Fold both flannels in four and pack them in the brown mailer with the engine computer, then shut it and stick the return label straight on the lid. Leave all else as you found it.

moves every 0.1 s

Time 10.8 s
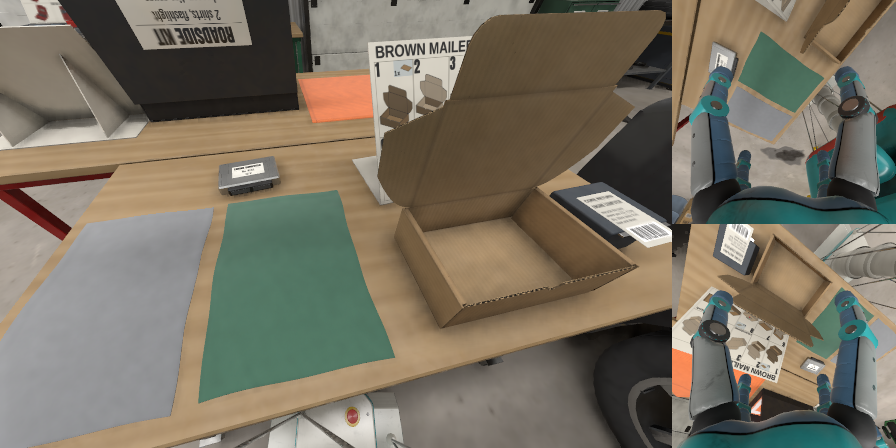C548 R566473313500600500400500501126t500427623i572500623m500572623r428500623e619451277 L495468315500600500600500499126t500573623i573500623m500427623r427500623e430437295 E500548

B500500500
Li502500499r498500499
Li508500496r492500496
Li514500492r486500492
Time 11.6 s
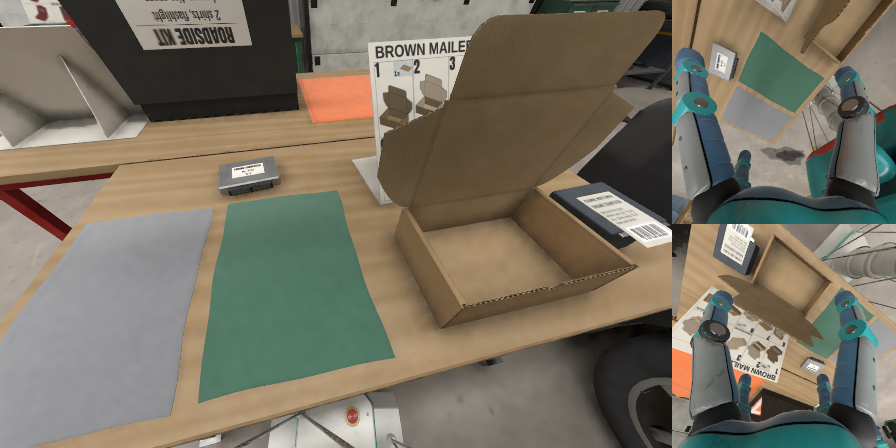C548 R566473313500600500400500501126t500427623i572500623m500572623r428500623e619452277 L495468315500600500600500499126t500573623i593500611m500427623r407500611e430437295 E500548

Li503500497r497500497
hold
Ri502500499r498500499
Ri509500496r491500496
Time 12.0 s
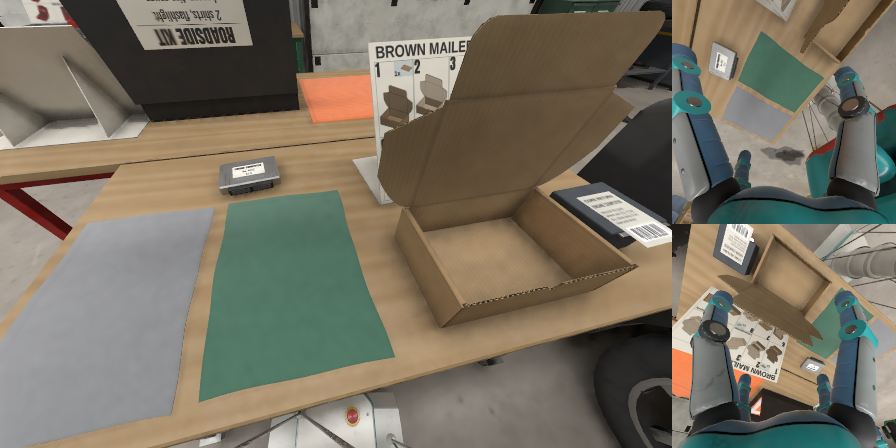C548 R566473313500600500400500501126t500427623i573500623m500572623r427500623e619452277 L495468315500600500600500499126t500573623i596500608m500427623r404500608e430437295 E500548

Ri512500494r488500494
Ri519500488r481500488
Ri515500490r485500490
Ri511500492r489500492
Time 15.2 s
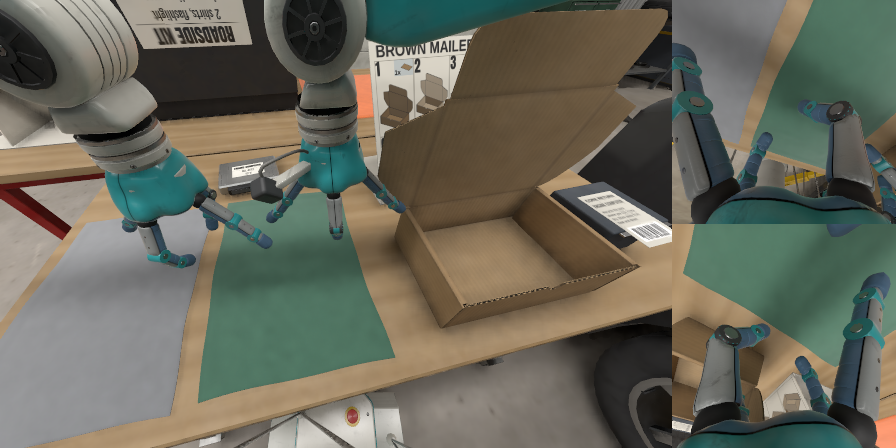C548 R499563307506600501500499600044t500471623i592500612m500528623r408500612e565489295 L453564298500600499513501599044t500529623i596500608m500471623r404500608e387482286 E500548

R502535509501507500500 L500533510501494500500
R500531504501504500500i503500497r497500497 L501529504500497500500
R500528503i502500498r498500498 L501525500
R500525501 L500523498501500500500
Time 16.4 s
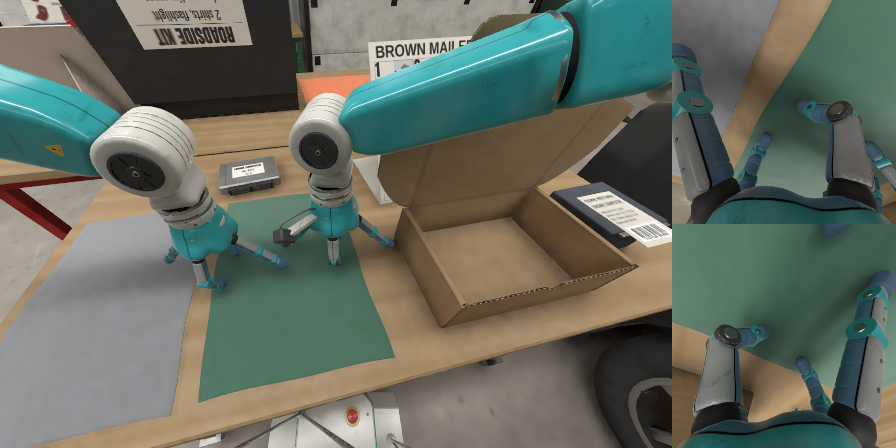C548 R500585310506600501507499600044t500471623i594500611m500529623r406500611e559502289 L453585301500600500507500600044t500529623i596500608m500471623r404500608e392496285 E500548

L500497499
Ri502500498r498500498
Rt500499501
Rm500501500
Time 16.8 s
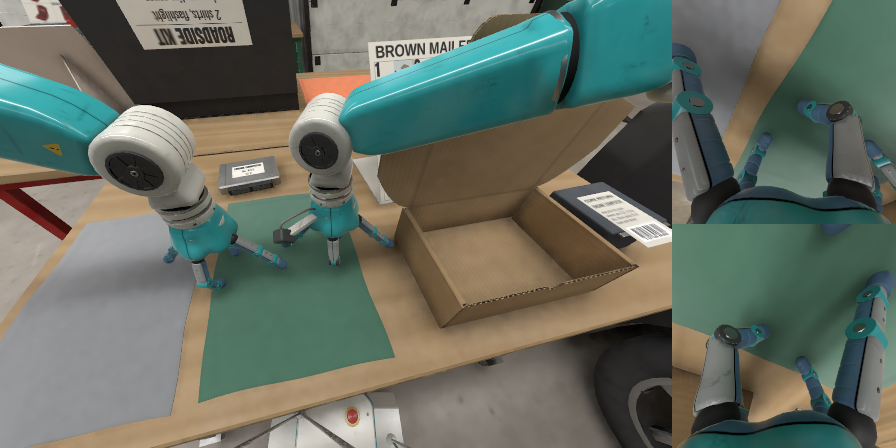C548 R500585310506600501507499600044t500471623i593500611m500529623r407500611e559502289 L453585301500600500507500600045t500529623i596500608m500471623r404500608e392496285 E500548

hold
Ri502500498r498500498
L500499499
L500500499
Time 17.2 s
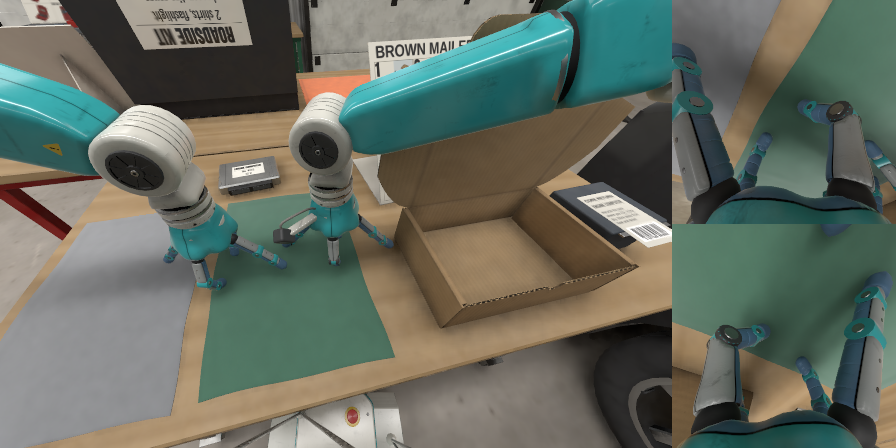C548 R500585310506600501507499600045t500471623i592500612m500529623r408500612e559502289 L453585301500600500507500600045t500529623i596500608m500471623r404500608e392496285 E500548

Ri502500498r498500498
hold
Ri504500496r498500498
Rr498500498
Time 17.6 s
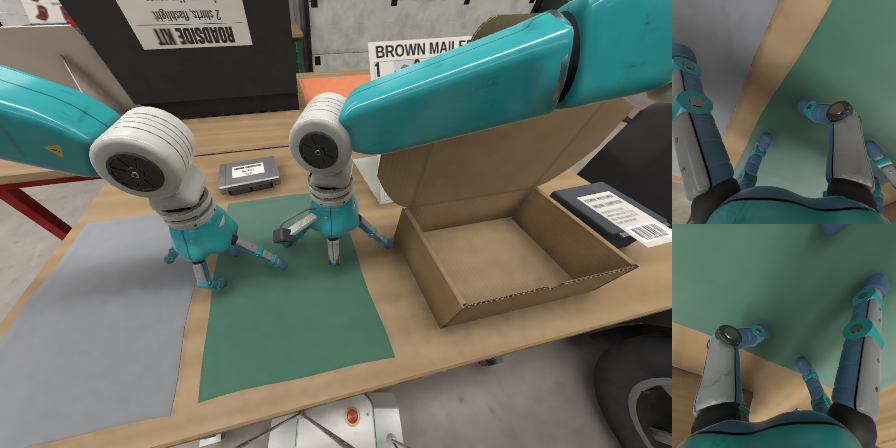C548 R500585310506600501507499600045t500471623i591500613m500529623r409500613e559502289 L453585301500600500507500600045t500529623i596500608m500471623r404500608e392496285 E500548

Rt500505500m500495500r495500496 Lt500495500m500504500
R501500499 L500500499
Rt500505500 Lt500495500m500504500
R501500500t500505500m500495500 L499501499t500495500m500504500
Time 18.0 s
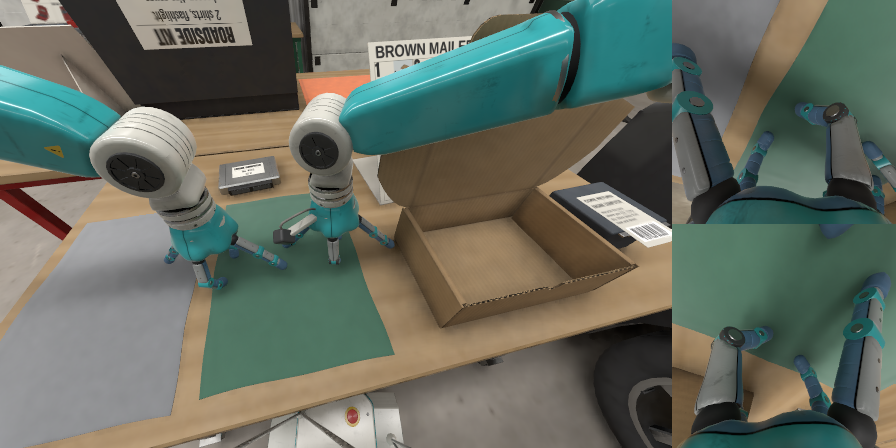C548 R500585310506600501507499600036t500475623i592500612m500525623r405500610e560502289 L453585301500600500507500600037t500525623i596500608m500474623r404500608e392496285 E500548

Rt500505500m500495500 Lt500495500m500504500
Rt500505500m500495500 Lt500495500m500504500
R501501500t500505500m500495500 Lt500495500m500504500
Rt500504500m500495500 Lt500496500m500504500
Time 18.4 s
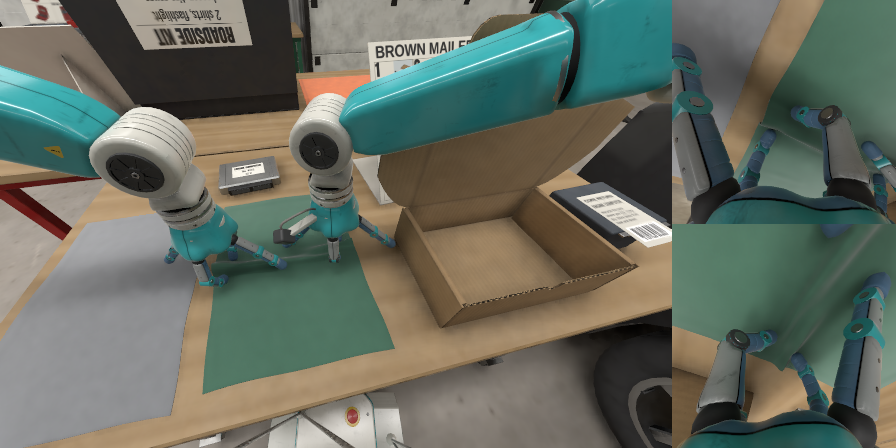C548 R500585310506600501507499600025t500481623i592500612m500520623r404500609e560502289 L453585301500600500507500600027t500519623i596500608m500478623r404500608e392496285 E500548

R501500500t500504500m500495500 L500501499t500496500
Rt500504500m500495500 Lt500496501m500503501
Rt500504500m500495500 Lt500496501m500503501
Rt500504500m500496500 Lt500496501m500503501
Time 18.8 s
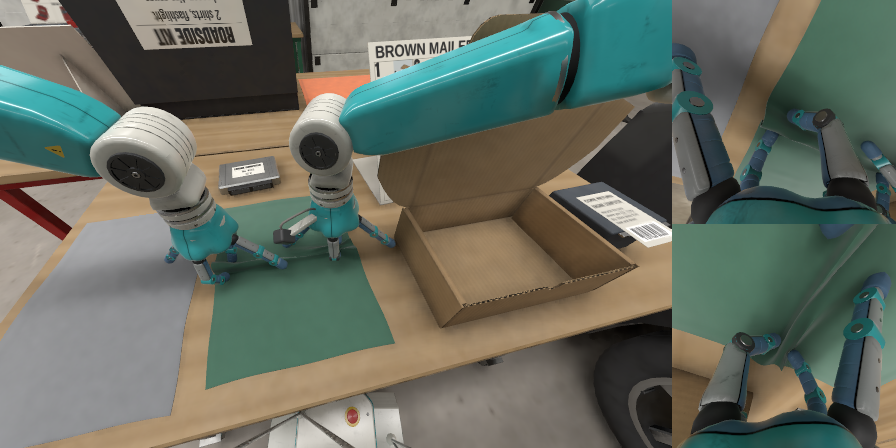C548 R500585310506600501507498600016t500486623i592500612m500515623r404500609e560502289 L453585301500600500507500600019t500514623i596500608m500482623r404500608e392496285 E500548

Rm500496500 Lt500495500m500504500
Rt500503501m500496501 Lt500495500m500505500
R501501500t500503501m500496501 L499501499t500495500m500505500
Rt500504501m500496501 Lt500495500m500504500
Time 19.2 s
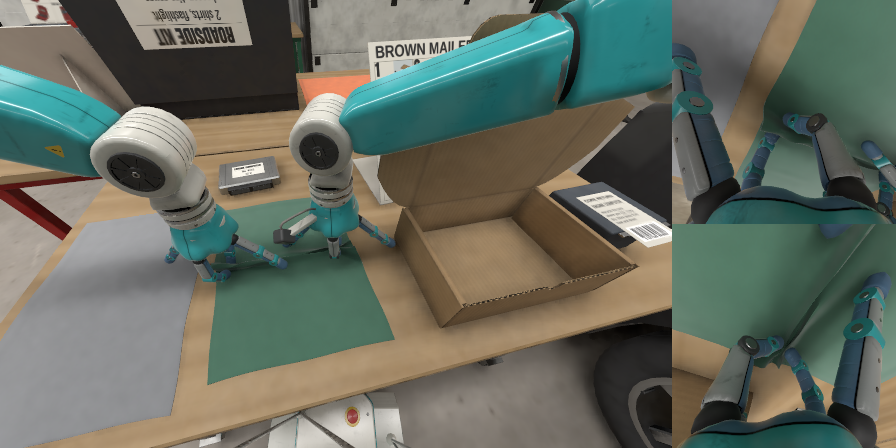C548 R500585311506600501507498600005t500491623i592500612m500510623r404500609e560502289 L453585301500600500507500600006t500507623i596500608m500487623r404500608e392496285 E500548

R501501499t500504500m500495500 Lt500496500m500504500
Rt500504500m500495500 Lt500496500m500504500
Rt500505500m500496501 Lt500496500m500504500
R501502499t500505497m500493496 Lm500505500
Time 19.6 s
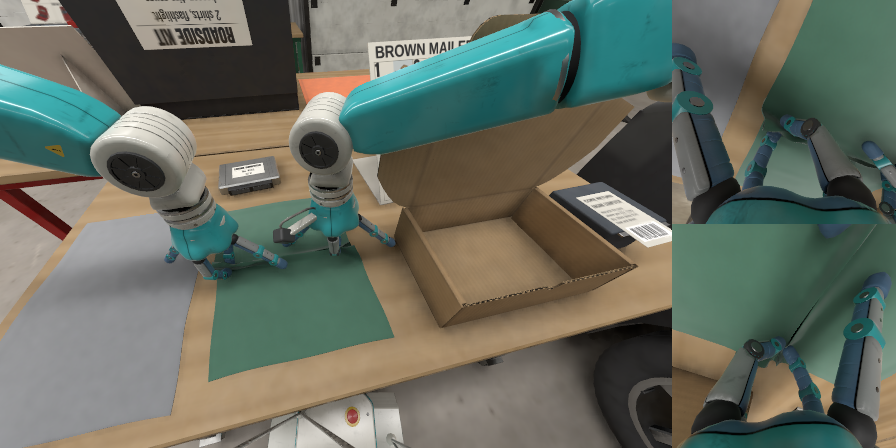C548 R500585311506600502507498600001t500493624i592500612m500507625r404500609e560502290 L453585301500600500507500600000t500503624i596500608m500490623r404500608e392496285 E500548

R500500499t500511493i501500499m500484490r502500502 L499498498t500497498m500503498
R499493499t500517489i499500501m500476484r505500504 L499491498t500491495i498500502m500512494r502500502
R498485498i496500503r507500505 L499483498t500485491i495500504m500519488r505500504
R499480497i496500503r506500505 L500480499t500484490m500522486
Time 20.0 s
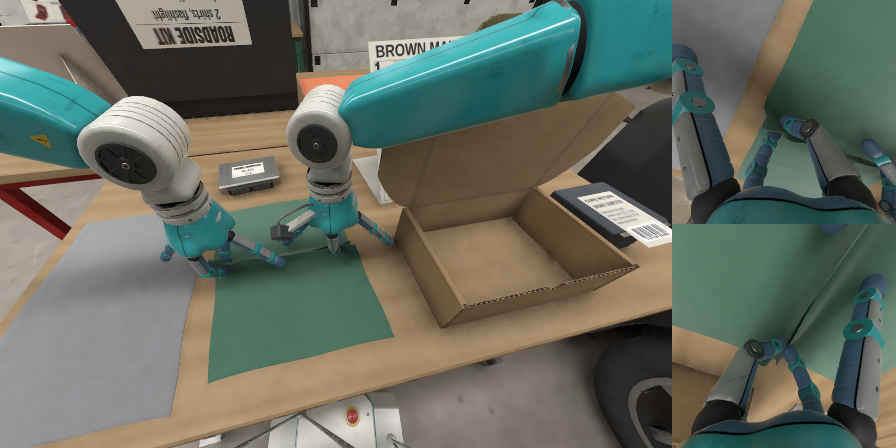C548 R499582310506600501507498600000t500493624i590500614m500506624r409500613e560501290 L453582300500600500507500600000t500503624i595500610m500490624r405500610e391494285 E500548

R499483497i496500503r505500504 L501483499i495500504r505500504
R500490499i496500503r506500504 Li495500504r505500504
Rr505500503 Li495500504r505500504
Rr503500502 Li494500504r506500504
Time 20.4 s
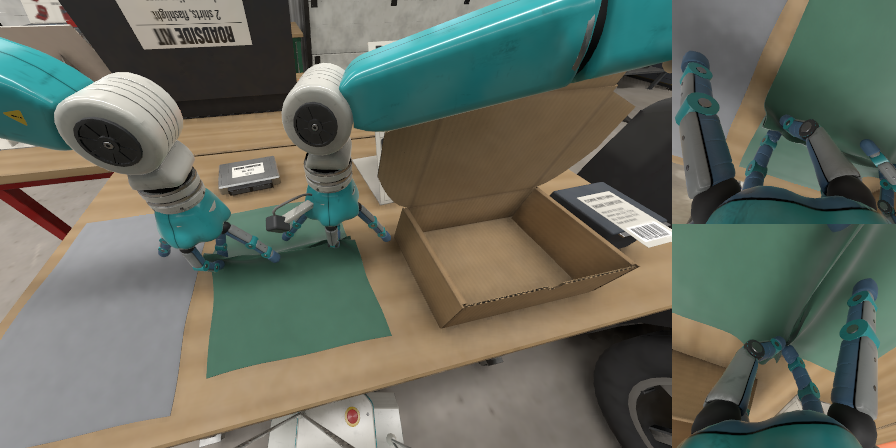C548 R499578310506600501507498600000t500493624i586500617m500506624r415500617e561499291 L453578300500600500507500600000t500503624i589500615m500490624r411500615e390492285 E500548

Rr504500502 L500498499i494500504r506500504
Rr505500503 Li494500504r506500504
Rr504500502 Li494500503r506500503
R499497498r504500502 Li495500503r505500503
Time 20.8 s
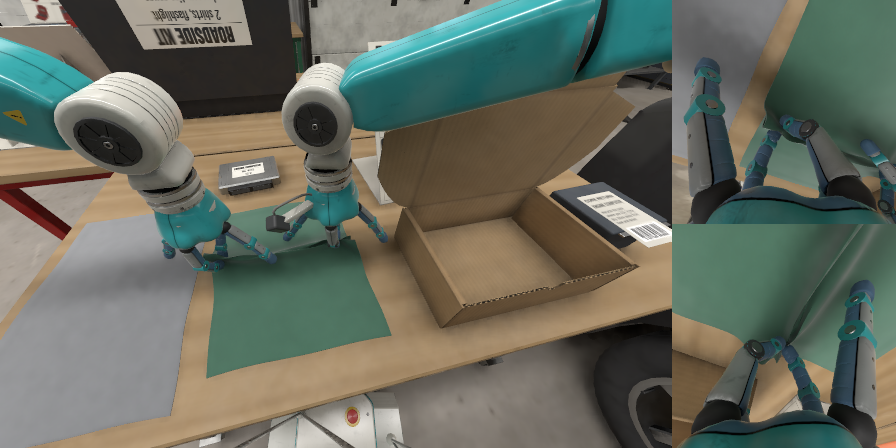C548 R499578310506600501507498600000t500493624i585500618m500506624r419500620e561499291 L453578300500600500507500600000t500503624i582500619m500490624r418500619e390492285 E500548

hold
Rr503500501 Li496500502r504500502
Li498500501r502500501
Rr502500501
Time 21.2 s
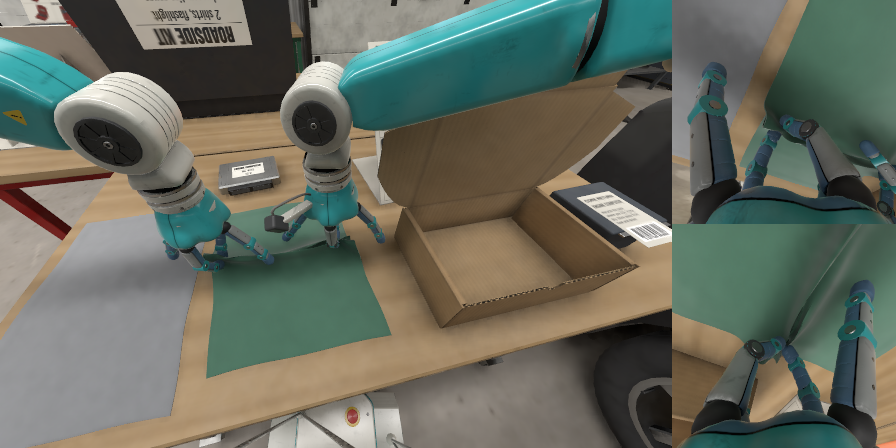C548 R499578309506600501507498600000t500493624i585500618m500506624r423500621e561499291 L453578300500600500507500600000t500503624i578500621m500490624r422500621e390492285 E500548

Rr502500501 Li499500500r501500500
hold
Li498500500r501500500
Lr501500500
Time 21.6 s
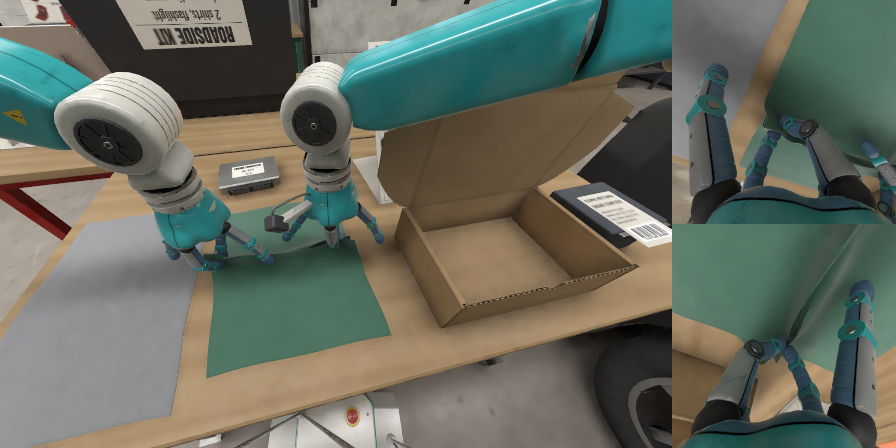C548 R499578309506600501507498600000t500493624i585500618m500506624r425500622e561499291 L453578300500600500507500600000t500503624i576500621m500490624r424500621e390492285 E500548

R500497499 L500497499
R501487499 L501487499
R501474499 L501474500500499500500
R501464499 L501463500
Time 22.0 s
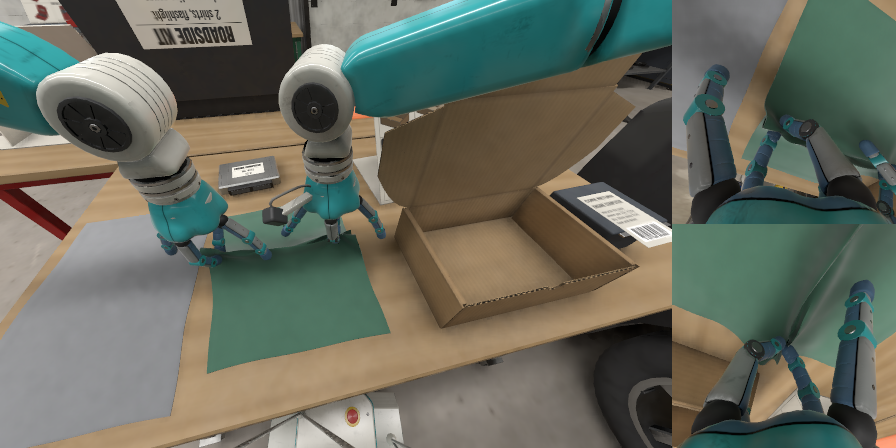C548 R499573309506600501507498600000t500493624i585500618m500506624r425500622e563496292 L453573300500600500507500600000t500503624i575500621m500490624r425500622e389489285 E500548

R500459499e507476509 L501457499
R499455500e505472509 L501454500
R500452501 L500454499
R500453501 L500455500e497471502
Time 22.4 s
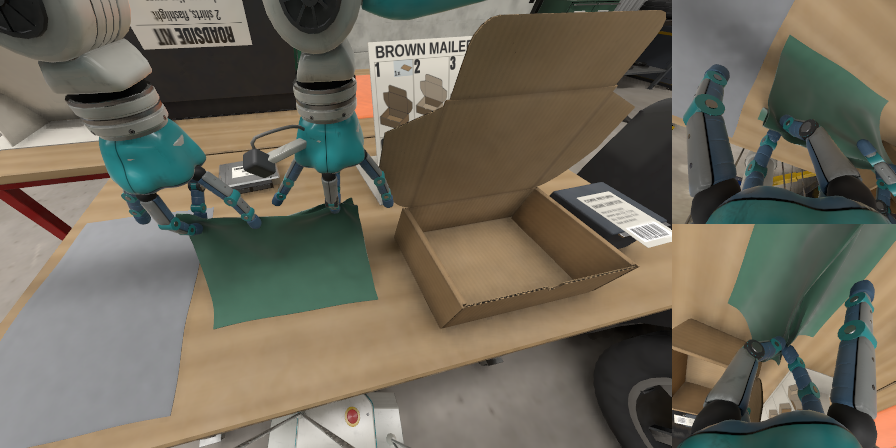C548 R499554310506600501507498600000t500493624i585500618m500506624r425500622e566485296 L454554300500600500507500600000t500503624i575500621m500490624r424500621e386478286 E500548

R499457499 L501458499i500500501
R501475491500499500500 L502474491
R503497482 L503496481
R505513477 L503513477
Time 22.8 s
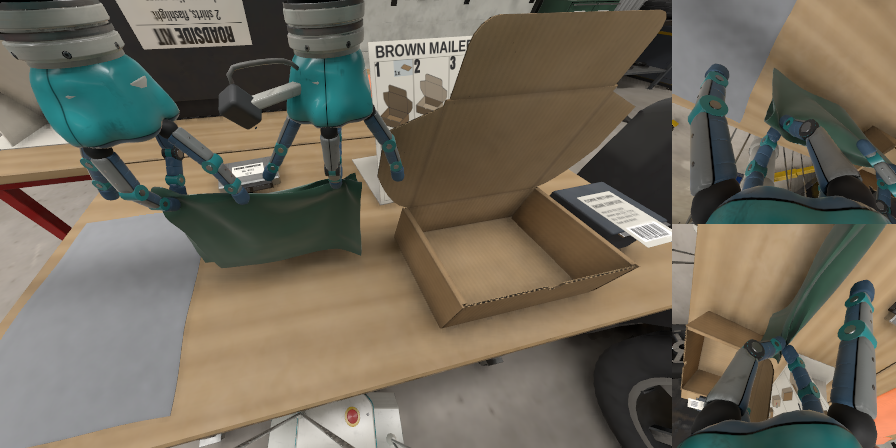C548 R500544306506600502506498600000t500493624i585500618m500506624r425500622e568480297 L454544297500600500506500600000t500503624i576500622m500490624r424500621e385471286 E500548

R505520475 L503521476
R505523475 L504524476
R504523475 L505526475
R505524476 L505526475
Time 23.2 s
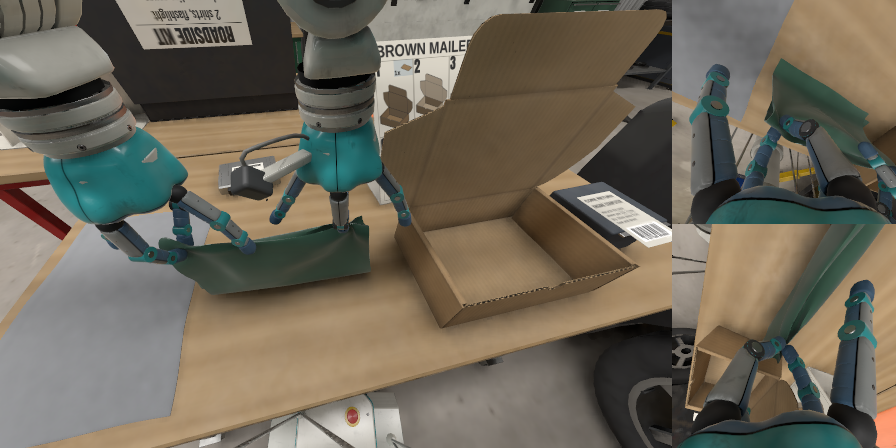C548 R502554296506600502506498600000t500493624i585500618m500506624r425500622e569487296 L456555287500600500507500600000t500503624i575500622m500490624r424500621e386480286 E500548

R507525477 L505525476
R507526477 L505525477e508521499
R506526477 L505525477
R505525476 L504525477
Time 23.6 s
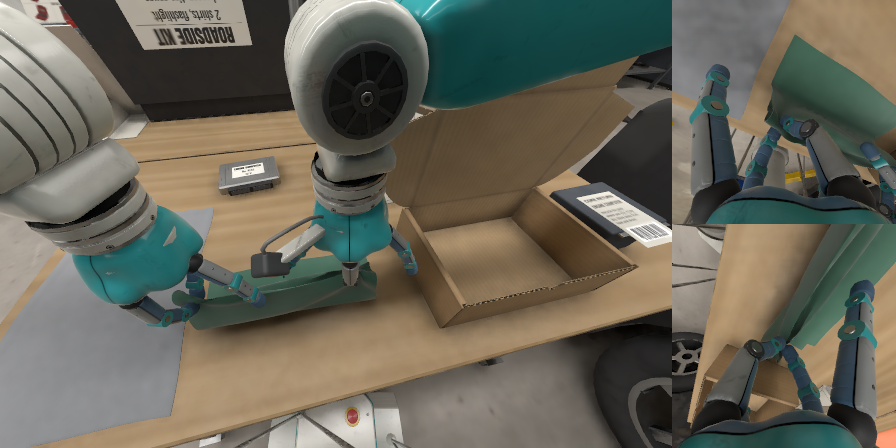C548 R504566286506600501506498600000t500493624i585500618m500506624r425500622e571495293 L458567277500600500507500600000t500503624i575500622m500490624r424500621e390490285 E500548

R504525475e498517493 L504526475
R504526475e498517493 L505525475
R505526476e499518492 L505524476
R505522478 L505522478
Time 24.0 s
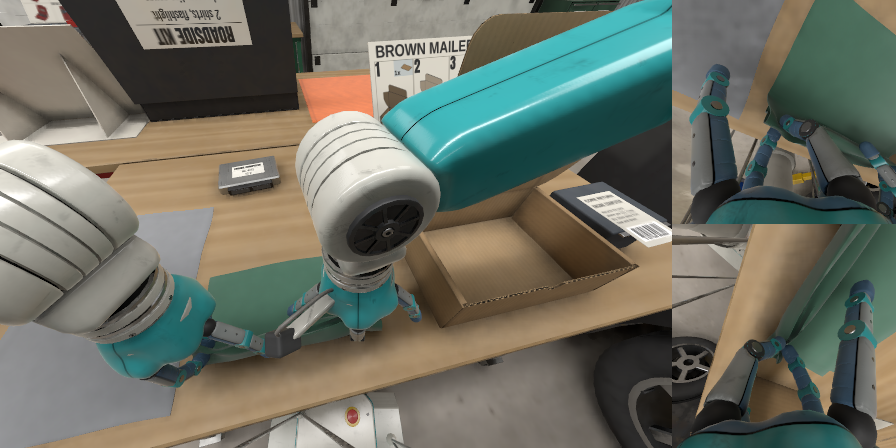C548 R506578275506600501506498600000t500493624i585500618m500506624r425500622e570502290 L460578266500600500506500600000t500503624i575500622m500490624r424500621e393502282 E500548

R505517482 L505518481
R504510489 L503510489
L501502496
R500499500
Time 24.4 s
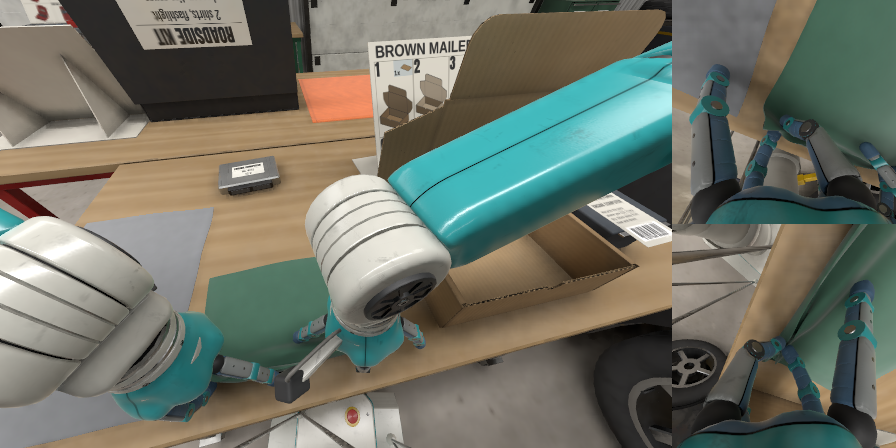C548 R507584270506600501506498600000t500493624i585500618m500506624r425500622e570507288 L461584261500600500506500600000t500503624i575500622m500490624r424500621e395507280 E500548

hold
hold
hold
Rt500515491i501500499m500480487r498500499 Lt500487491i502500499m500520488r499500500
Rt500502496i504500497m500495494r491500495 Lt500501497i509500495m500506495r492500496
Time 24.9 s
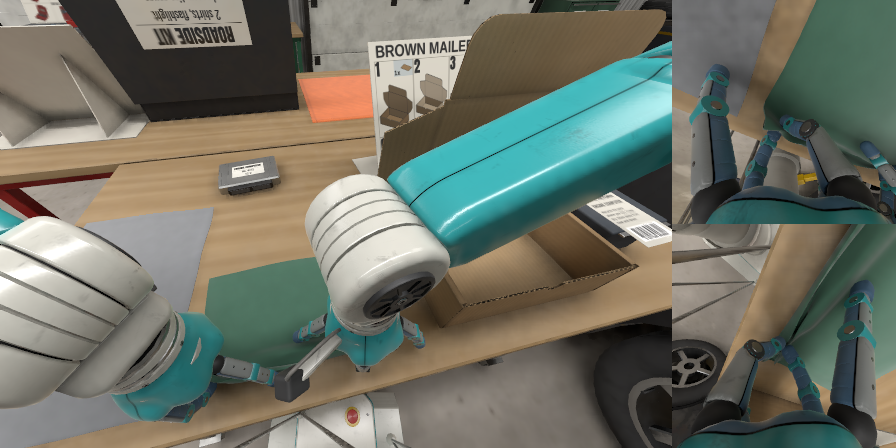C548 R507584271506600501506498600000t500493624i584500618m500506624r424500622e570507287 L461584261500600500507500600000t500503624i576500622m500490624r424500621e395507280 E500548

Rt500485499i509500493m500515499r486500492 Lt500519500i512500493m500488499r485500491
Rt500482499m500523499r485500491 Lt500522500i516500490m500480500r485500491
Rt500480500m500525501r487500491 Lt500519500i513500490m500478502r489500493
Rt500488500m500515501r491500493 Lt500513500i510500492m500487501r492500494
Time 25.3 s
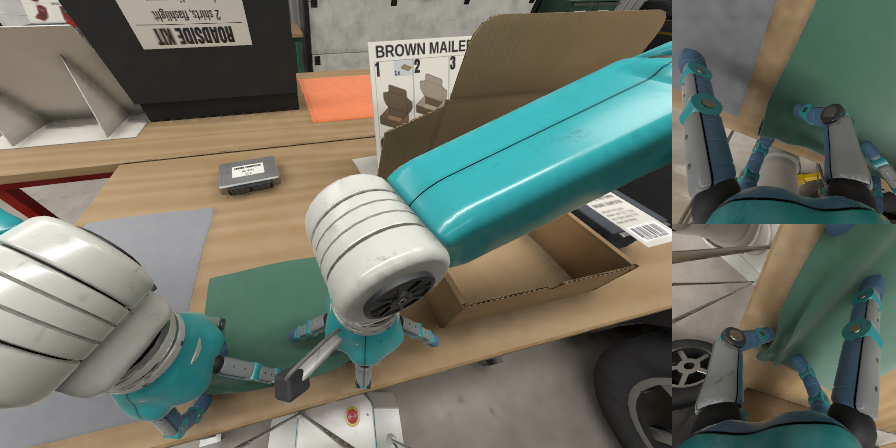C548 R507584271506600501506498600038t500474623i591500613m500526623r408500612e570507287 L461584261500600500507500600037t500524623i593500612m500474623r408500612e395507280 E500548

Lr495500496
Ri503500497
Ri503500497 Lt500501500
hold
R500493500 L499494500
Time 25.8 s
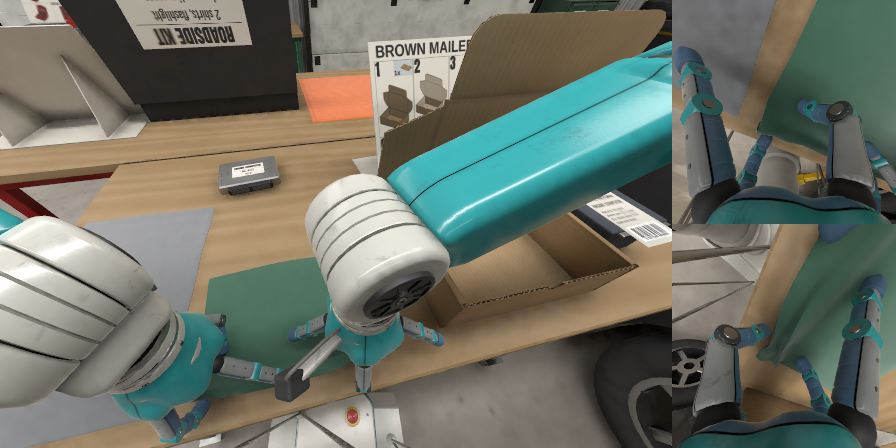C548 R507584271506600501506498600045t500471623i591500613m500529623r404500609e570506287 L461584261500600500506500600045t500529623i593500611m500471623r404500609e395507280 E500548

R500483501i503500497 L498483501500499500500
R499476506500497500500 L499476500500496500500
R498477513500491501500 L502477497500491500500e500493504
R496482518500486501500 L506483495500486500500
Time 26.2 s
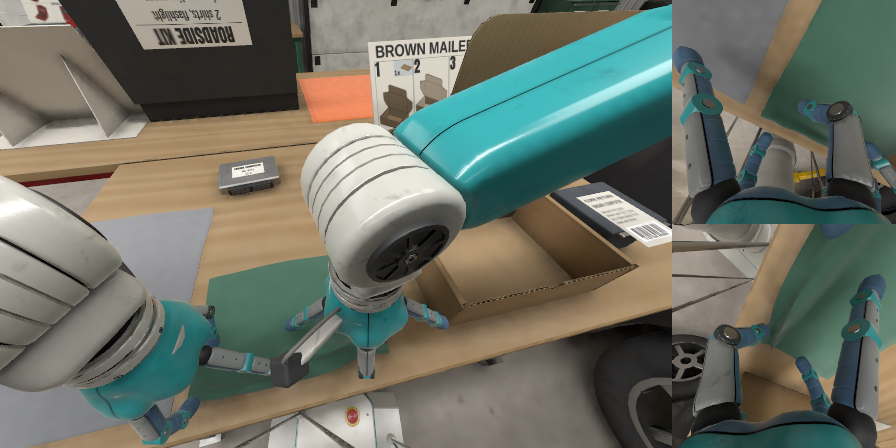C548 R507576274505600502500498600045t500471623i590500614m500529623r404500609e571501290 L461576261500600500500500600045t500529623i594500611m500471623r404500609e394504281 E500548

R492491520500483500500 L510491494500483500500
R490497520500482500500 L511497494500482500500
R490499519499481501500 L511499495500481500500
R491499518499481501500 L513498496500481500500
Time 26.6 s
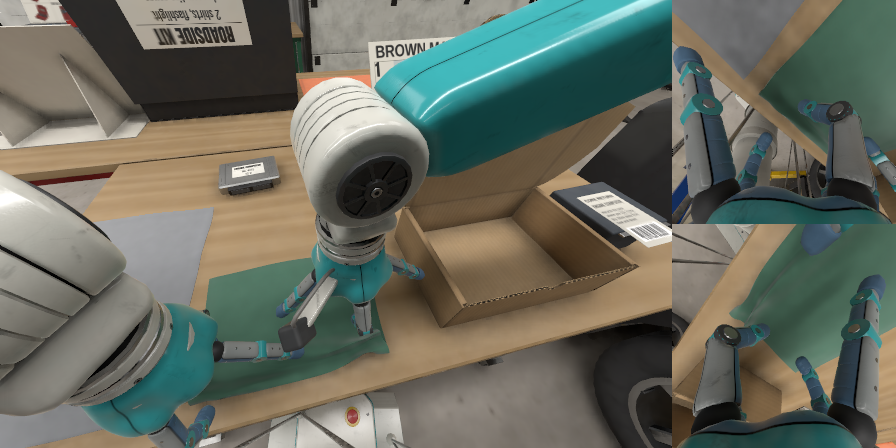C548 R503574283504600502473499596045t500471623i590500614m500529623r404500609e569496292 L465574259500600499473501596045t500529623i594500611m500471623r404500609e397510279 E500548

R490499518500481501500e490490503 L514497497500481500500
R488499516500481501500e488491503 L514497498500481500500
R487499516500481501500 L514498498500481500500
R487499514499481500500 L514499500500481501500
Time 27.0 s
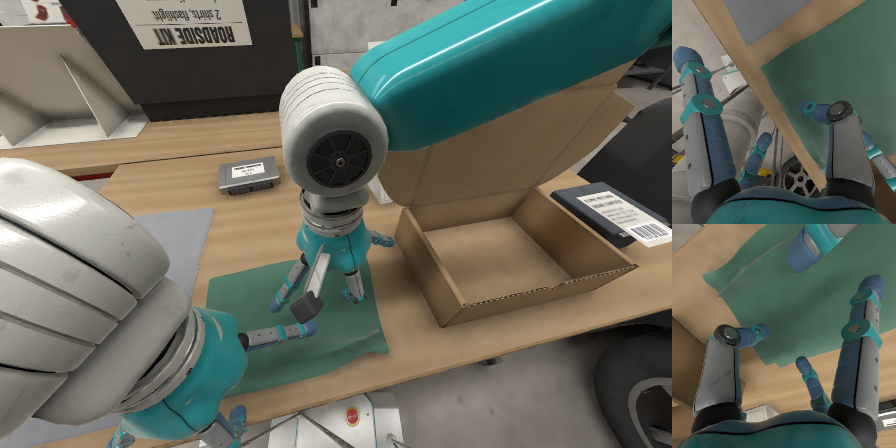C548 R498574290502600502447499585045t500471623i590500614m500529623r404500609e564493294 L471573258500600499446501584045t500529623i594500611m500471623r404500609e401516277 E500548

R487497513500481500500 L515499502500481500500e514510497
R486497511500481501500 L516498503500481500500
R487498509499481501500 L515498504501482500500
R487498508499481500500 L514499505501482500500
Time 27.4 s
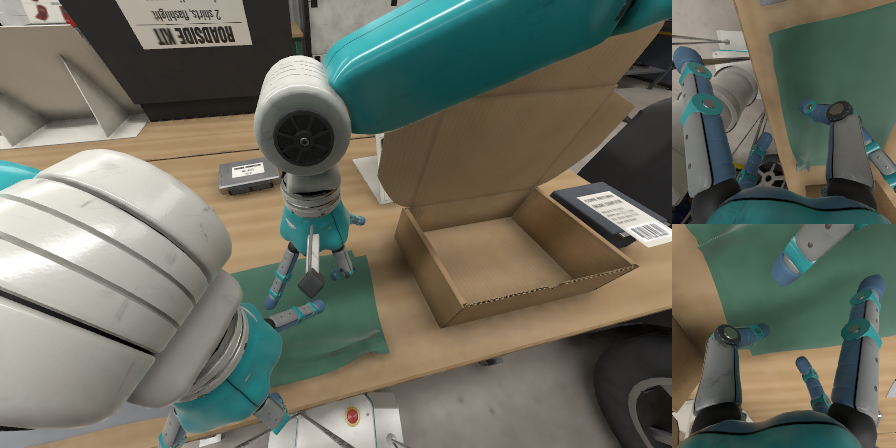C548 R493574296501600502425499566045t500471623i590500614m500529623r404500609e559491294 L478573259500600499425500566045t500529623i594500611m500471623r404500609e407521275 E500548

R487498507500481500500 L514499506500481500500
R487498507500481501500 L514499507500481500500
R489499506499481501500 L514499509500481500500
R490499504499481500500 L513500510500481500500
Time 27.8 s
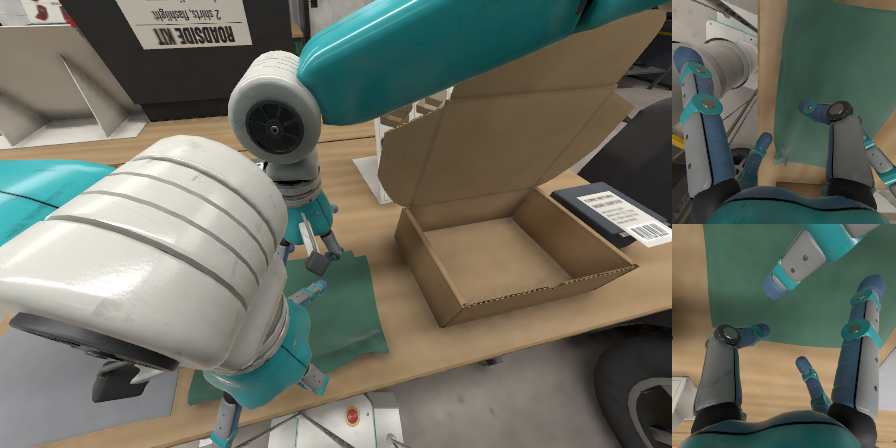C548 R487574299500600501409499542045t500471623i590500614m500529623r404500609e553491293 L484574263500600499409500541045t500529623i594500611m500471623r404500609e413526272 E500548

R489500503500481500500 L512501511500481500500e511510491
R490506502500483500500 L510505510501483500500e510515484
R493515501500487500500 L508513509501487500500e507515482
R496520499500492500500 L504520506500492500500e504511486
